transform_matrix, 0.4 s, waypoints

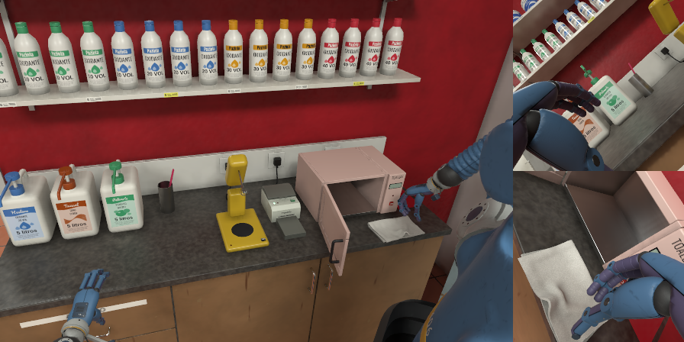R 197 -786 949, -7 3 -100, 95 -29 -8, 41, tips 15 14 145, 23 69 142, 6 70 142, -11 70 137. L 938 119 926, 42 -64 -65, -35 54 -76, 116, tips 15 27 139, 23 -111 142, 6 -111 142, -10 -112 137. Camera 176 569 1821, 42 -76 -50, -87 -49 3
right matrix: 0.292 0.954 -0.075 0.197 0.957 -0.290 0.028 -0.786 0.005 -0.080 -0.997 0.949; gripper: 0.041; thumb: 0.015 0.014 0.145; index: 0.023 0.069 0.142; middle: 0.006 0.070 0.142; ring: -0.011 0.070 0.137
left matrix: -0.839 -0.351 0.416 0.938 -0.545 0.542 -0.640 0.119 -0.001 -0.763 -0.646 0.926; gripper: 0.116; thumb: 0.015 0.027 0.139; index: 0.023 -0.111 0.142; middle: 0.006 -0.111 0.142; ring: -0.010 -0.112 0.137

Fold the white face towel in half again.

right matrix: -0.202 0.979 -0.039 0.190 0.979 0.202 -0.003 -0.809 0.005 -0.039 -0.999 0.941; gripper: 0.040; ring: -0.011 0.070 0.138
left matrix: -0.839 -0.351 0.416 0.937 -0.544 0.543 -0.640 0.119 -0.001 -0.763 -0.646 0.926
